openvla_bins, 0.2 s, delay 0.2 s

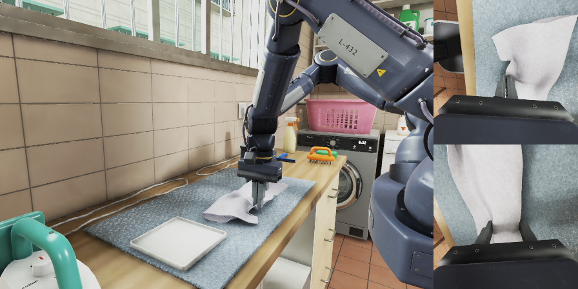R 138 137 888, 0 99 16, -85 -9 52, 54. L 114 162 721, -1 98 18, -86 -10 50, 2. Base. Camera 305, 1 -99 -17

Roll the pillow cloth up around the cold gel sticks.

128 128 128 128 128 128 121 128 128 128 128 128 128 37 128 128 128
